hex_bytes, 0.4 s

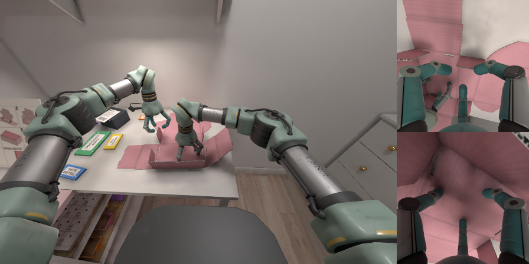R -52 500 409, -1 100 0, -100 -1 -3, 85, tips 0 -50 147, 43 25 147, -44 25 147. L -203 428 504, 4 99 -14, -60 14 78, 44, tips 0 31 132, 26 -15 132, -26 -15 132. Base. Camera 517, 0 67 75, 100 0 0

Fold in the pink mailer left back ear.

8008008008008008005DC8008008008008008008008008008068098257F382184CAF6800800800800800800800800800800800800
